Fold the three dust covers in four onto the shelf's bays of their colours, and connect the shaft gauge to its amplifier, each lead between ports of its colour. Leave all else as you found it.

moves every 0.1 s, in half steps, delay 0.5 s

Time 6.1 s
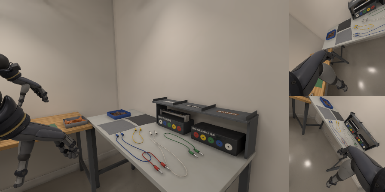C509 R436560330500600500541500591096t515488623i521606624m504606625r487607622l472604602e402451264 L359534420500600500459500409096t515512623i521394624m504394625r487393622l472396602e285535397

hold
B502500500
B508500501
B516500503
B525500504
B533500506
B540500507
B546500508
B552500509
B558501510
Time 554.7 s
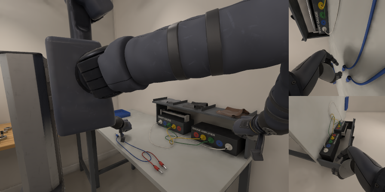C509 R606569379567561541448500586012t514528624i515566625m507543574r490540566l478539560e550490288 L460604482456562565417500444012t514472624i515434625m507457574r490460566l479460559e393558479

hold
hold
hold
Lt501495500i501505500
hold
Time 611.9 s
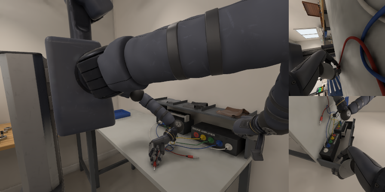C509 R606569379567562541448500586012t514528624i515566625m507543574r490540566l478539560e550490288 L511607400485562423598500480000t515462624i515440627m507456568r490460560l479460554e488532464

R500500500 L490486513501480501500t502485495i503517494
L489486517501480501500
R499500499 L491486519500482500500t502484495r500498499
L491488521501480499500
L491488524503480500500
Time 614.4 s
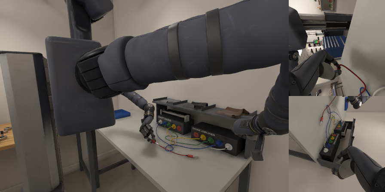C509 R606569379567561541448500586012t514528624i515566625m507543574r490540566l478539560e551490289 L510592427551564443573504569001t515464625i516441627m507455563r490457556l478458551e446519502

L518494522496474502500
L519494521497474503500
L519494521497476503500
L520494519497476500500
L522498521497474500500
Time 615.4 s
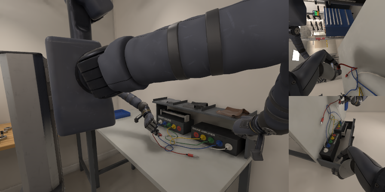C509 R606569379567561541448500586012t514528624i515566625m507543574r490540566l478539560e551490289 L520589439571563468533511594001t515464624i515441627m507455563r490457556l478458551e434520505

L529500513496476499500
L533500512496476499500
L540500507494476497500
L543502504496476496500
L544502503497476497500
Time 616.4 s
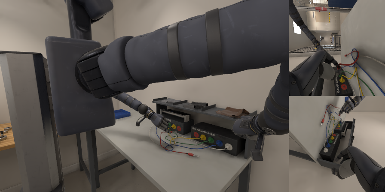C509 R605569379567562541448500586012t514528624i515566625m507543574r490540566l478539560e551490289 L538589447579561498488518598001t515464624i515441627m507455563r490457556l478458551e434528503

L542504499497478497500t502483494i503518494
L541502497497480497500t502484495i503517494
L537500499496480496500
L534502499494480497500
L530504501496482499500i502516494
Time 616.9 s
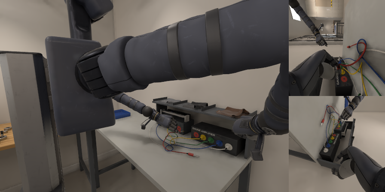C509 R606569379567561541448500586012t514528624i515566625m507543574r490540566l478539560e551490289 L550590448579560512469523592001t515464625i516441627m507455563r490457556l478458551e440536498

L525506499497484497500
L523512499499486499500
L524516498499490499500
L524522498497492497500
L521528498497492497500
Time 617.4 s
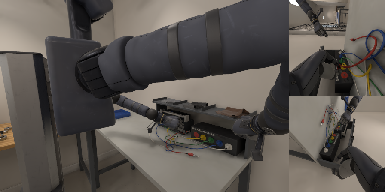C509 R605569379567561541448500586012t514528624i515566625m507543574r490540566l478539560e551490289 L560591448577560524453527584001t515464625i517441627m507455563r490457556l478458551e445543493

L518528498499492499500
L518526498499492499500
L511516497
hold
Lt501485495i502517494
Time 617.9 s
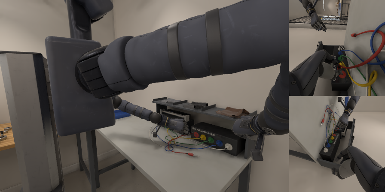C509 R606569379567562541448500586012t514528624i515566625m507543574r490540566l478539560e551490289 L566596448575559530445530578001t515464625i517441627m507455563r490457556l478458551e448552485

L499500501
hold
hold
L504500504503498497500
L507500507505496494500
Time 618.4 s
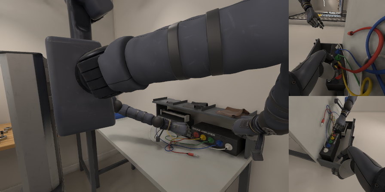C509 R606569379567561541448500586012t514528624i515566625m507543574r490540566l478539560e551490289 L569600448574559532443531576001t515464625i516441627m507455563r490457556l478458551e449556481

L507500507504496496500
L506500505
hold
L501500501
hold
hold
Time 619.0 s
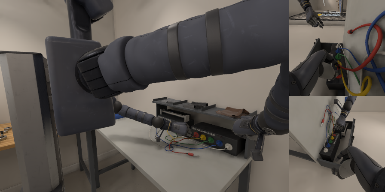C509 R606569379567561541448500586012t514528624i515566625m507543574r490540566l478539560e551490289 L570600449575557534442531576001t515464625i516441627m507455563r490457556l478458551e449558479

L500498500
L503498500
L504498501
L504500501
L504500504
L504500504
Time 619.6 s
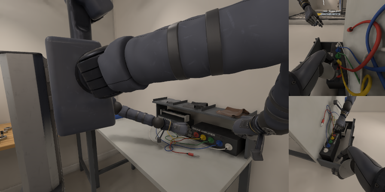C509 R605569379567561541448500586012t514528624i515566625m507543574r490540566l478539560e551490289 L571600450575556535442530575001t515464625i516441627m507455563r490457556l478458551e449558479

L503498503
L503498503
hold
hold
hold
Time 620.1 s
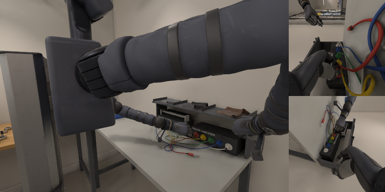C509 R606569379567561541448500586012t514528624i515566625m507543574r490540566l478539560e551490289 L572600450575556535442530575001t515464625i516441627m507455563r490457556l478458551e450558478

L501500501t502482494i503520493
L503498503i503520492
L507498504t502482493
L507498507
L507498507t501481493
L509500508501500499500t501477492i504523491
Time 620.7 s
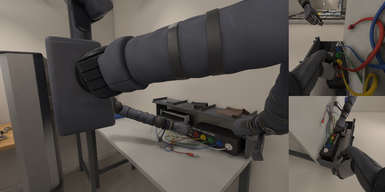C509 R606569379567561541448500586012t514528624i515566625m507543574r490540566l478539560e551490289 L572600451575556535442530575001t515464625i516441627m507455563r490457556l478458551e450558478

R500500500 L510500510t502474490i505526489
L512498511t502471487i505529486
L512498508t503468485i505533483
L512498508t503465483i507535481
L513498510t503464482i507537480
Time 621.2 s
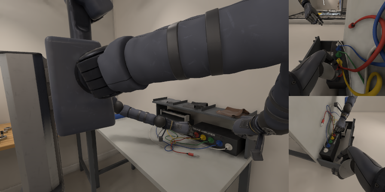C509 R605569379567561541448500586012t514528624i515566625m507543574r490540566l478539560e551490289 L574599451575556535442530575001t516465625i516442626m507455563r490457556l478458551e451557478

L514498511i507536480
L516496515
L517496516
L517498516
L520498516
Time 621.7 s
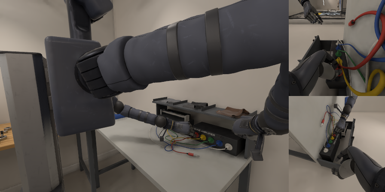C509 R605569379567561541448500586012t514528624i515566625m507543574r490540566l478539560e550490288 L575600452575556535442530576000t516464625i516442626m507455563r490457556l478458551e453557478

L519498515
L515496514
hold
L510498510
hold
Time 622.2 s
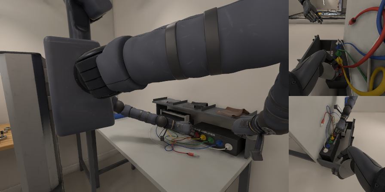C509 R605569379567561541448500586012t514528624i515566625m507543574r490540566l478539560e550490288 L576600453575556535442531576000t516464625i516442626m507455563r490457556l478458551e454557477

hold
hold
L506498505
L502498504
L500498503
R501500501 L496498502
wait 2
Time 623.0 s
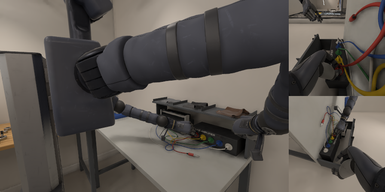C509 R605569379567561541448500586012t514528624i515566625m507543574r490540566l478539560e550490288 L577600454575556535442530576000t516464625i516442626m507455563r490457556l478458551e454557477

hold
Lt501481493i503520492
Lt500501500i500501500
Lt500501500i500499500
Lt500502500i500498500
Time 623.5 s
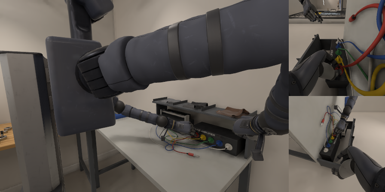C509 R606569379567562541448500586012t514528624i515566625m507543574r490540566l478539560e551490289 L577600454575556535442530576000t515464625i516442626m507455563r490457556l478458551e454557477

Lt500503499i500497499
Lt500507500i500494499m500500502r500501502l500501501
Lt500506500i500493499m500503504r500503503l500502504
Lt500503500i499497500m500501507r500501505l500501503
Lm500500504r500501503l501501505
Lm499500503r500500502
Lm499500502r500501505l501501504
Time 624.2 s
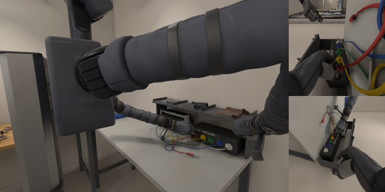C509 R606569379567561541448500586012t514528624i515566625m507543574r490540566l478539560e551490289 L577599455575555535442530576005t515467625i516439626m507455563r490457556l478458551e453557478

Ll500500502
Lm500500502r500501503l500500502
Lm500500502r500500502
Lm500500502
L494492497m500500502
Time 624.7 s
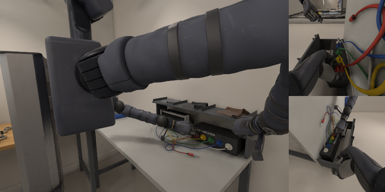C509 R606569379567561541448500586012t514528624i515566625m507543574r490540566l478539560e551490289 L577599455575555535442530576011t515472625i515434626m506457569r490459561l479461557e453557478

L487482493
L480472492m500499502
L476468488
L474470487500502500500
L476478485501506501500
L478484485503512503500
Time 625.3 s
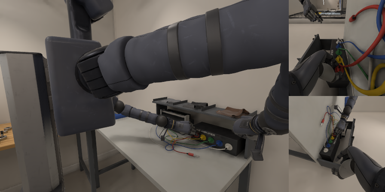C509 R606569379567562541448500586012t514528624i515566625m507543574r490540566l478539560e551490289 L576598454575555535442530576011t515472625i515434626m506457573r490460566l479461560e453556479

L480488486503518503500
L480492484504524504500
L482492481504526504500
L487492479504524504500
L488494478506526505500
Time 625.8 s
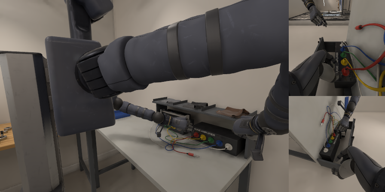C509 R606569379567561541448500586012t514528624i515566625m507543574r490540566l478539560e551490289 L570591450576556534444529578012t515472625i515434626m506456574r490460566l479461560e449550486

L489494476506526505500
L489496476506526503500
L491498475504528504500
L491496478506528505500
L491496478506528505500
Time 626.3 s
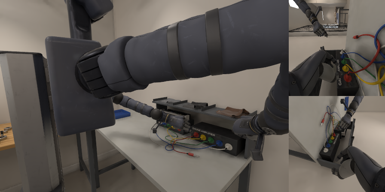C509 R606569379567561541448500586012t514528624i515566625m507543574r490540566l478539560e551490289 L565589445580557519461524589012t515472625i515434626m506456574r490460566l479461560e452539492

L491498478507528504500
L491498478509526503500
L488500478507526501500
L484504476506528500500
L484506474507528498500
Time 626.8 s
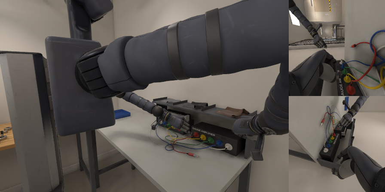C509 R606569379567561541448500586012t514528624i515566625m507543574r490540566l478539560e551490289 L563588438580559502484518597012t515472625i515434626m506456574r490460566l479461560e458529494

L484508474507526498500
L485508475507526498500
L487508476507526498500
L491512478506526500500
L495514479506524500500
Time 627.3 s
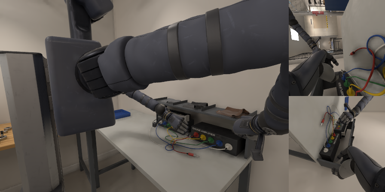C509 R606569379567561541448500586012t514528624i515566625m507543574r490540566l478539560e551490289 L559588431578560486509511599012t515472625i515434626m506456574r490460566l479461560e463524493

L497516480507522498500
L498514484507522498500
L500514489506522500500
L503518491504518501500
L505526491503510500500
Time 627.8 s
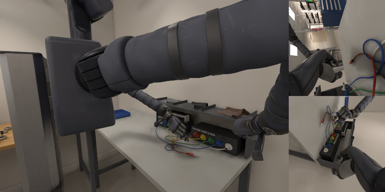C509 R606569379567561541448500586012t514528624i515566625m507543574r490540566l478539560e551490289 L556591424574561471533505594012t515472625i515434626m506456574r490460566l479461560e468524490

L508532494
L508536497
L507530498
hold
L501502499
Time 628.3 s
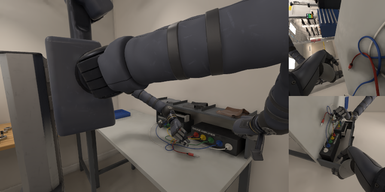C509 R606569379567561541448500586012t514528624i515566625m507543574r490540566l478539560e551490289 L556596420568562461550500587012t515472625i515434626m506456574r490460566l479461560e474526484

hold
hold
L500506500
L501512501
L501514499
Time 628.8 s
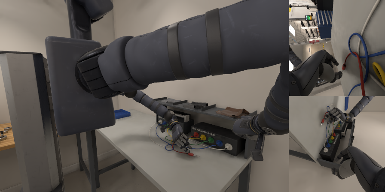C509 R606569379567561541448500586012t514528624i515566625m507543574r490540566l478539560e551490289 L557602419568562461550500587012t515472625i515434626m506456574r490460566l479461560e476530481

L503514497
L503516497
L501516499
L501514499
L501514499
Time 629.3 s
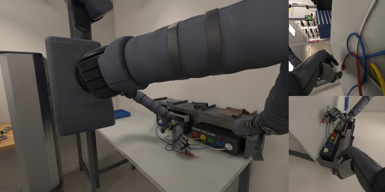C509 R606569379567561541448500586012t514528624i515566625m507543574r490540566l478539560e551490289 L558604419568562461550500587012t515472625i515434626m506456574r490460566l479461560e476531480

hold
hold
Li500501499
hold
Lt501495500i501506500
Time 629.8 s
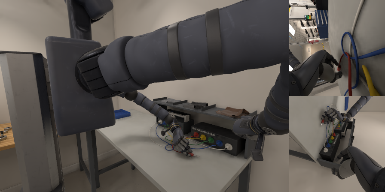C509 R606569379567561541448500586012t514528624i515566625m507543574r490540566l478539560e551490289 L558609418568562461550500587012t515472625i515434626m506456574r490460566l479461560e477535477

Li501504500
Lt501495500i501505500
L501502501t500495500i501507500
R500500500 Lt500495500
Lt500495500i501507500
Lt501494498i501509497r500500499
Lt502483493i503519492m500500497r500500497l500500498
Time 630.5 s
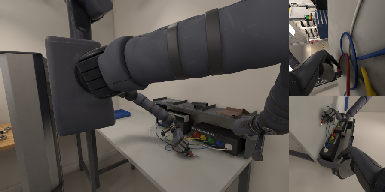C509 R605569379567561541448500586012t514528624i515566625m507543574r490540566l478539560e551490289 L558609418568562461550500587006t515468625i515437626m506456574r490460566l479461560e477535477

Lt503474488i505527486l501500497
Lt504472487i506528486m500500497r500500497
Lm500500497r500500497l501499497
L500502503i505528486m500500497r500500497
L499492501t504473488m500500497r500500497l500500498
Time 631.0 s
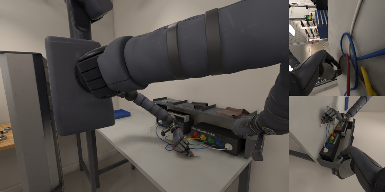C509 R605569379567561541448500586012t514528624i515566625m507543574r490540566l478539560e550490288 L558609418568562461550500587001t515465625i516441626m506456574r490460565l478461559e477535477

L499482501m500500497r500500497l500500498
L499474501t503476490i504525488m500500497l500500498
L497472503t502484494i502518493m500500497r500499497l500499498
L494472503497494500500t502488496i502514495m500500497l500499498
L492474506496488502500i502514495m500500497
